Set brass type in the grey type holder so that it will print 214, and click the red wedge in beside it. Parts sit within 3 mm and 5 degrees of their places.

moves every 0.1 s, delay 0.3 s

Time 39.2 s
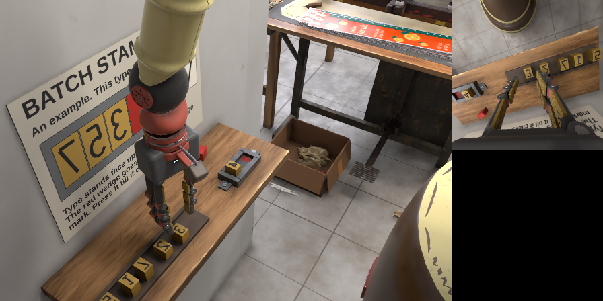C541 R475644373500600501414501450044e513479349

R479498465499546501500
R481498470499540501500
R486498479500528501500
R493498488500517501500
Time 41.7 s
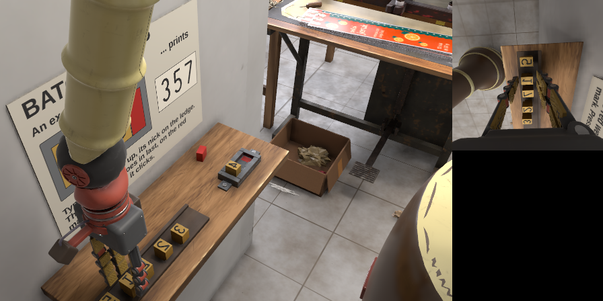C541 R460652348500600500417500556044e503487336

hold
hold
hold
R500499500
hold
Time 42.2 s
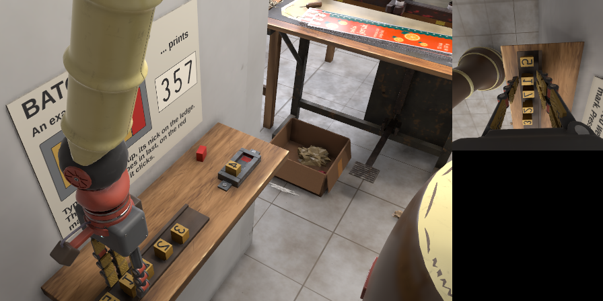C541 R460652348500600500417499556044e503487336

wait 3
R501498499
R501498498
hold
hold
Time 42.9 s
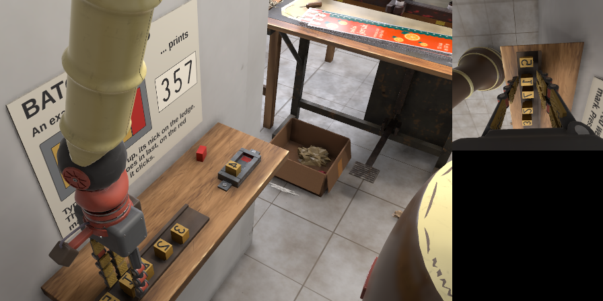C541 R460652348500600500417499556044e502487336

R501498500
hold
hold
R501498500500500500479
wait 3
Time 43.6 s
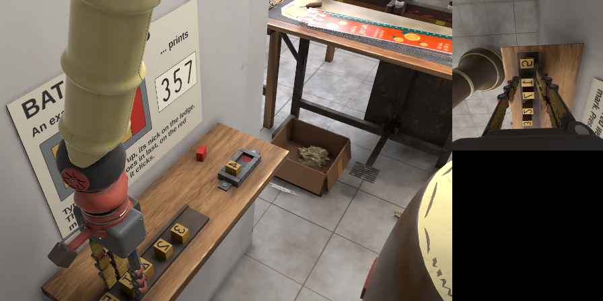C541 R459652348500600500417499556044e502487335

hold
hold
hold
hold
hold
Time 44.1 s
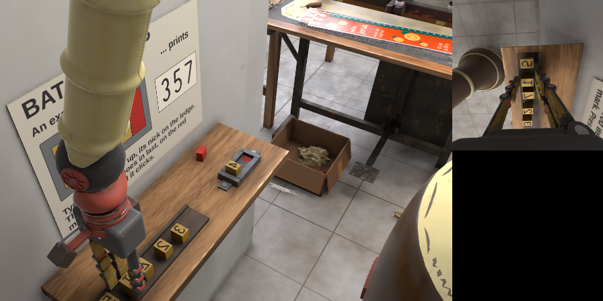C541 R459652348500600500417499556030e502487335

hold
R502495500500500500493
R502490500500500500504
R502480501
R502471503500498500500
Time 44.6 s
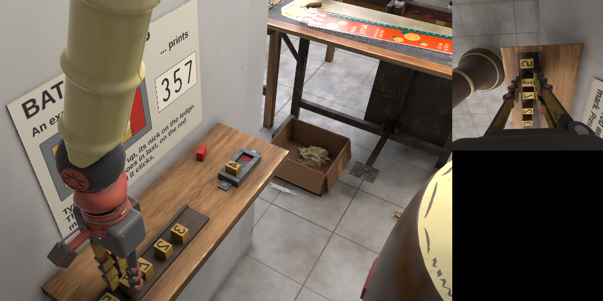C541 R460652347500600500417500556028e502487335

R506471509500490500500
R513481518500480500500
R520492528499468500500
R525496537500457499500
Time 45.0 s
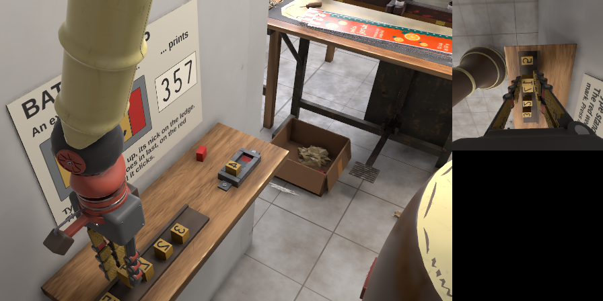C541 R460642349499600501414499550028e507479335

R529497542500451499500
R530498544500449500500
R531499544501448500500
R531498543501448500500
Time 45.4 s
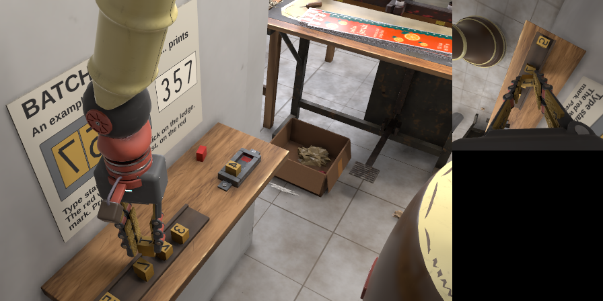C541 R470640364499600499400499494028e513476345

R530497542501448499500
R529498543501447499500
R529499543501447500500
R529499543501448500500
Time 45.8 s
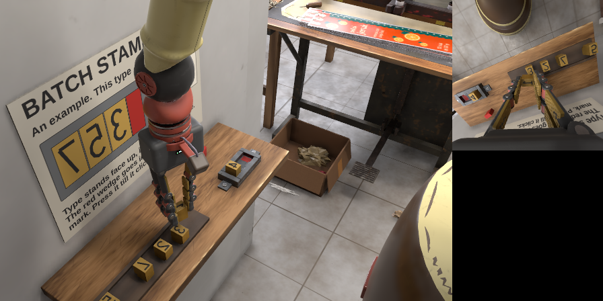C541 R483640382499600499432499427028e520476357

R529499543501448500500
R529499543501448499500
R529499543501448500500
R529498543501449500500
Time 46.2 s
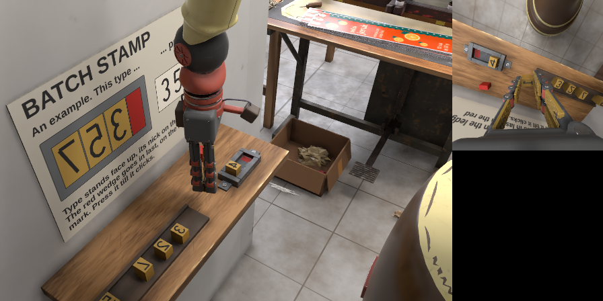C541 R494640401500600499503499400028e528477369

R527499537501455500500
R520501529502465500500
R512506517502477500500
R505512507501488499500
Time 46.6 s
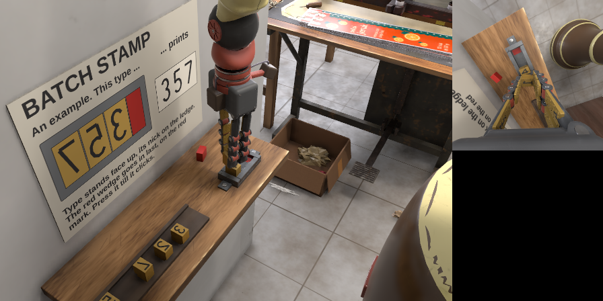C541 R506641419500600499568499427028e537479379

R501514500
R500510499
R500504499
hold
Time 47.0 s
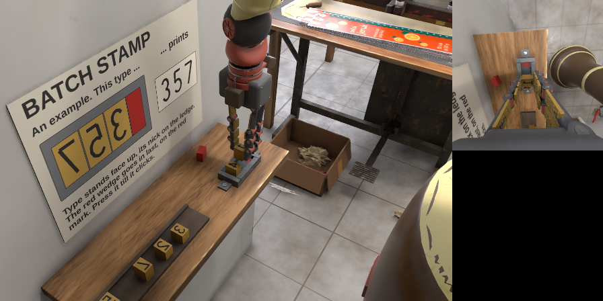C541 R510646424501600499583499444028e538483383

R501499499
hold
hold
hold
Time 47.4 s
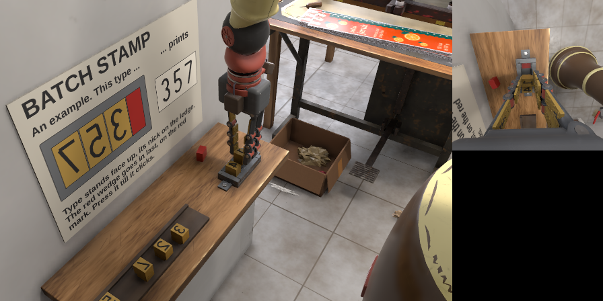C541 R510648424501600500583499444028e538485384

hold
R500497498
R500497497
hold
R500498498
hold
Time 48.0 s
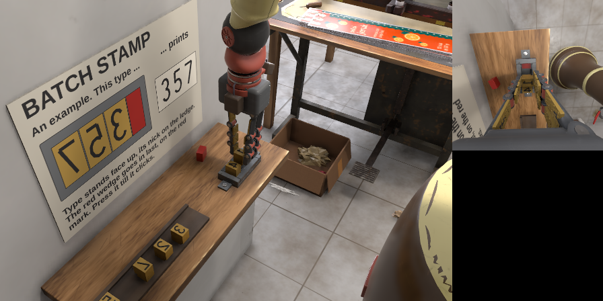C541 R510648424501600500583499444028e538485383

hold
R500498498
R499499497
R498501497500499501500
R497502497
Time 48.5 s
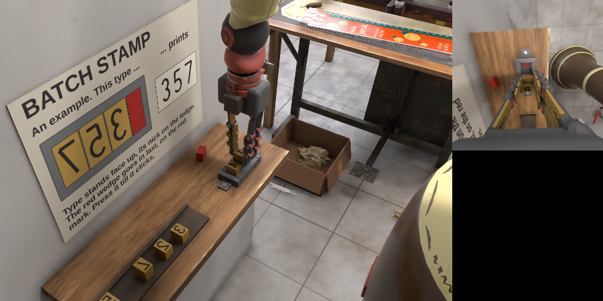C541 R509648423501600500583499444028e537485383

R497502497
R498502498
R499501499
R499501499
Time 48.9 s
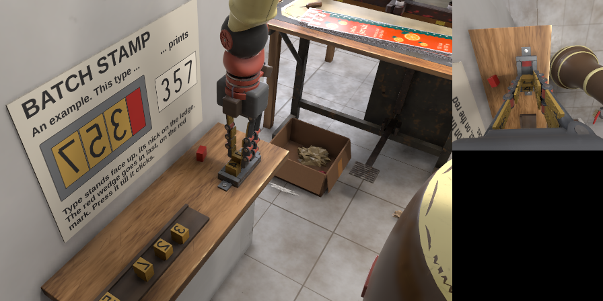C541 R508649422500600500583500444028e536486383

R498500499
R498501499
R498502499
R498503499
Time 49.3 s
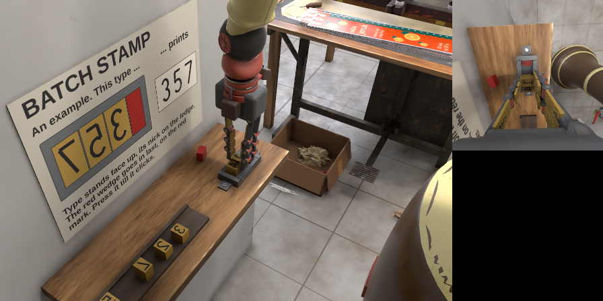C541 R508650422500600499583500445028e536487384

R498503499
R498502499
R500498499500500500500
R499498499
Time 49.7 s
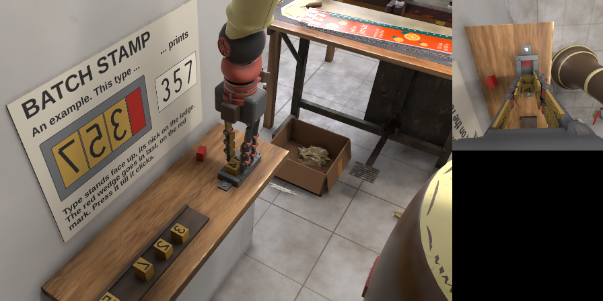C541 R508652422500600499583499445028e535488384

hold
hold
hold
hold
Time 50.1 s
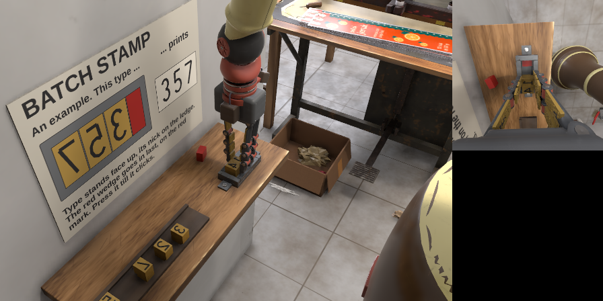C541 R508652422501600499583499445028e535488384

R498497499501501501516
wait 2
R498497500
hold
R500496499
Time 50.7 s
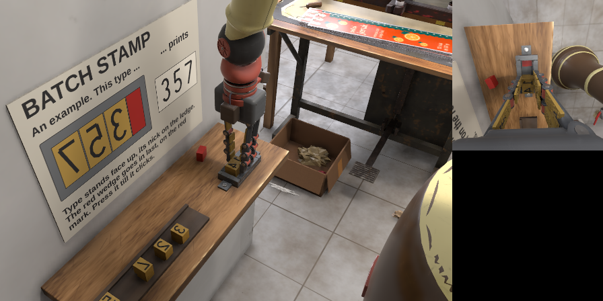C541 R508652422501600500583499444028e535488384

R501491498
R501485498
R501480498
R499479495
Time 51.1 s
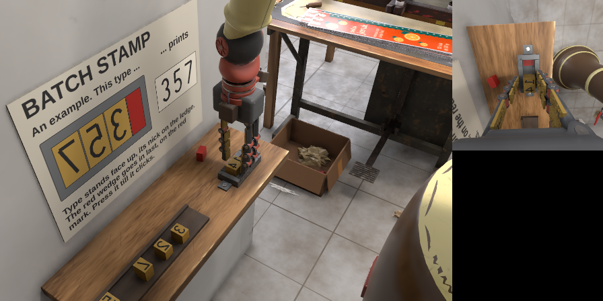C541 R507651422500600500583500444044e535487383

R494485488
R487494479
R479499467
R473499458
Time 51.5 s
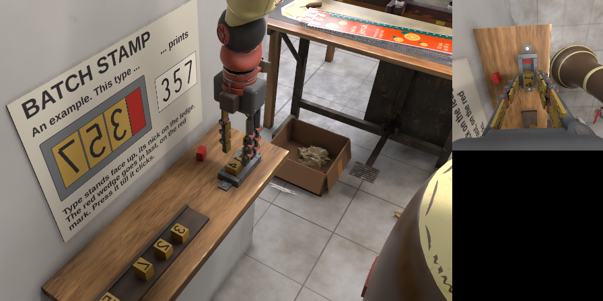C541 R507643421500600500583501444044e536481380

R471499452
R470499451
R470499452
R470499453
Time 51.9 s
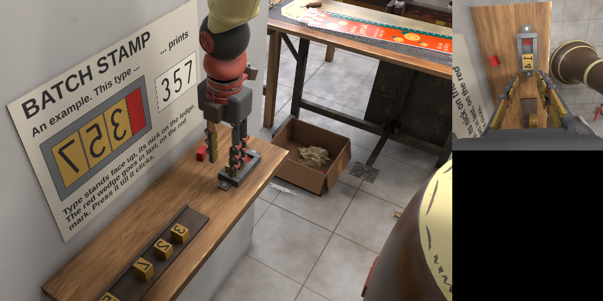C541 R497643407500600500583500444044e528479371

R470499454
R470498455
R473499457
R476500461
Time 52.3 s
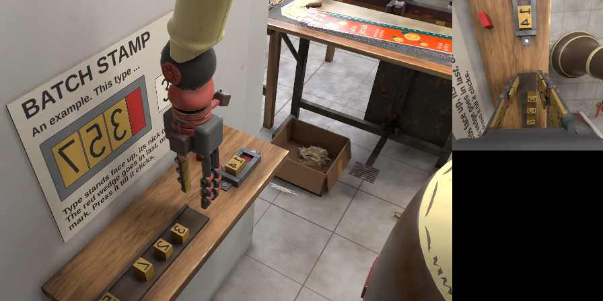C541 R484644386501600501583500444044e519479358

R484500471
R491498483
R497498493
R500498499
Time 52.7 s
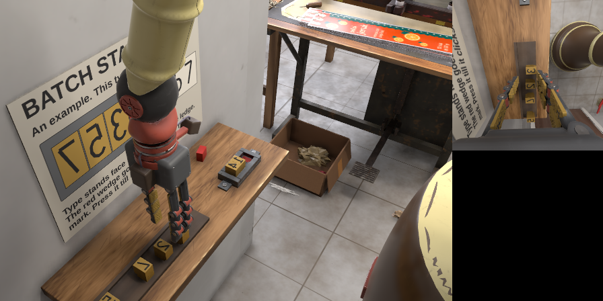C541 R472644369501600501583500444044e512479347

hold
R501499501500500501500
hold
hold
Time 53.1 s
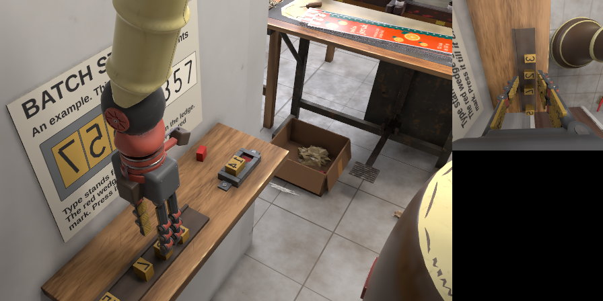C541 R471644366500600500583500444044e512479346

R501498500
hold
hold
hold
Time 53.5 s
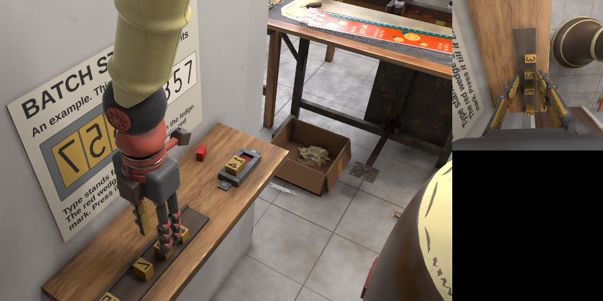C541 R470644366500600501583501444044e512479346

R502499501
R502499502
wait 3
R504501501
R506505501499500500500
R507512501
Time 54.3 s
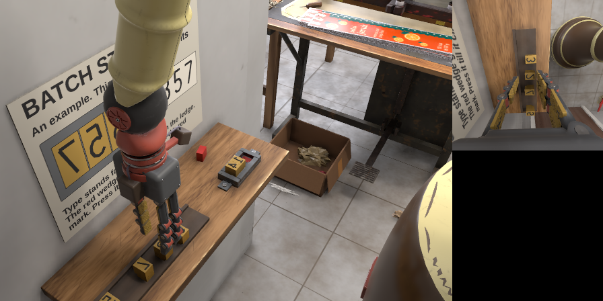C541 R470644366500600500583501444044e512479347

R505516501
R503513500500499500500
R501507500
R501502500500500500500
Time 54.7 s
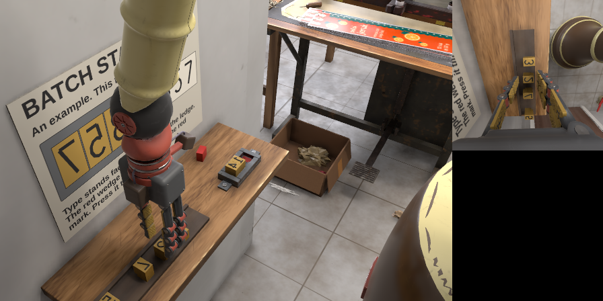C541 R473649367500600499583500444044e510483349

hold
hold
hold
R501498500500500500479
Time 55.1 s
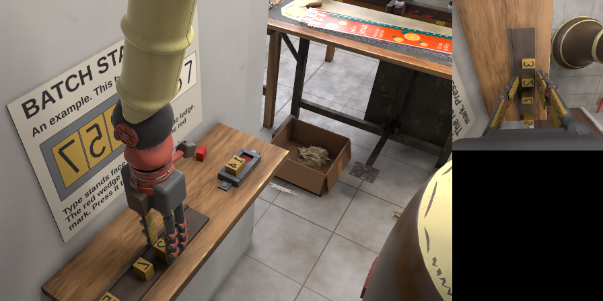C541 R473652367500600499583499445044e509485349

hold
hold
hold
hold
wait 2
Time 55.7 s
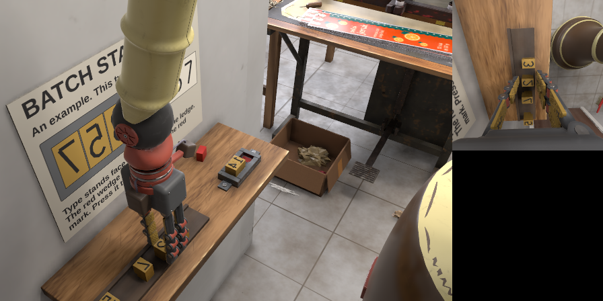C541 R472652366501600499583499445035e509485349

hold
R502496500500500500493
R502491500500500500504
R501482501
R502472502
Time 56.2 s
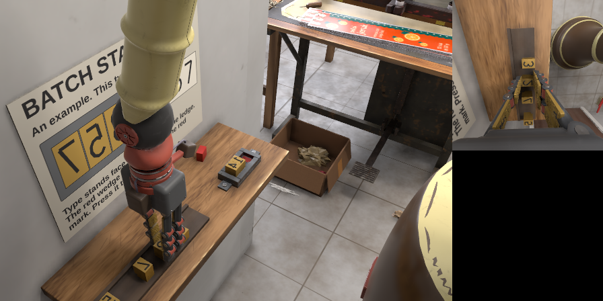C541 R473652366500600499583499445028e510485349

R506471508
R512479518
R520489529
R527495539
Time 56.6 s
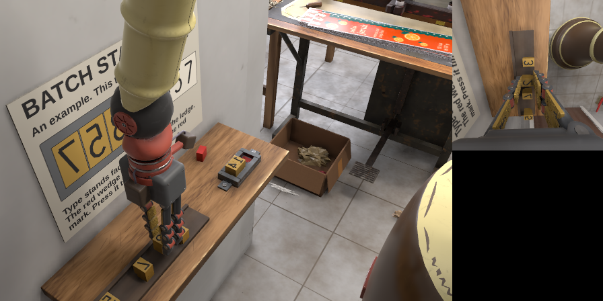C541 R473644367500600500583500445028e514477348

R530497544
R530498546
R530499547
R530499549
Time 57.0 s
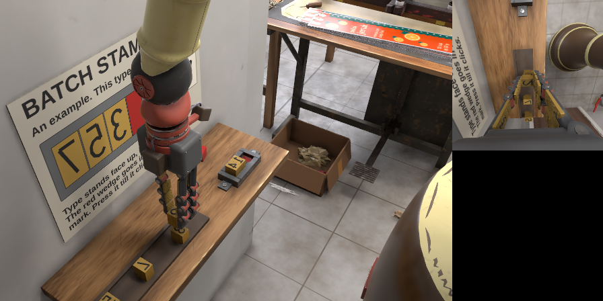C541 R482640380500600499583499445028e521475358

R531499549
R533500548
R532499546
R530498545
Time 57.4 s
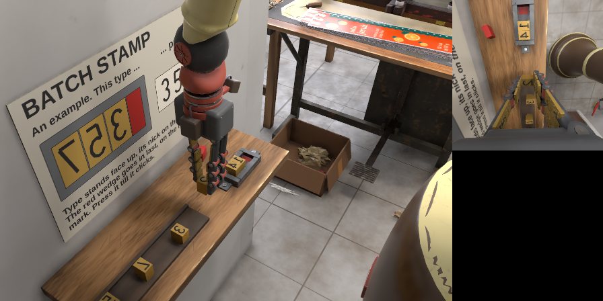C541 R494640401500600499583499445028e530477370

R525499540
R519502531501501500500
R512506519
R505511508
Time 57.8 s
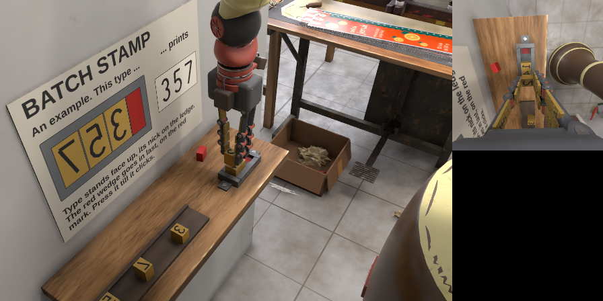C541 R508640421500600499583499445028e539479381

R501513501
R500510498
R500504498
hold
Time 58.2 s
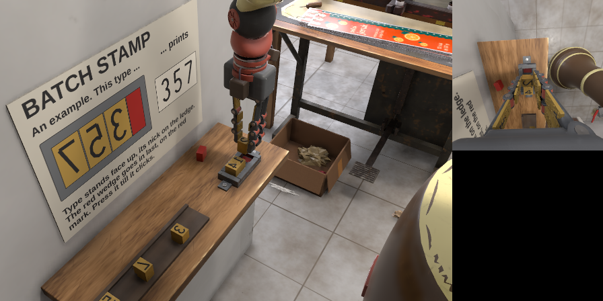C541 R512645428500600499583499444028e540484385

R501499499
hold
hold
hold
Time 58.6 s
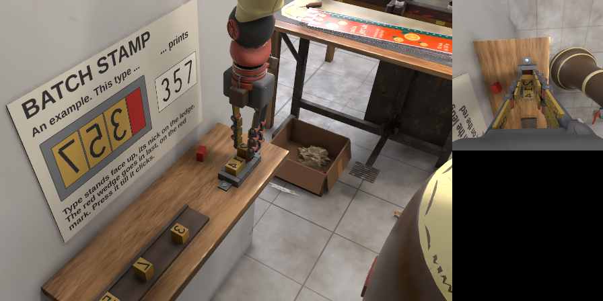C541 R512647428500600499583500444028e540485386

hold
hold
R500498498
R499497497
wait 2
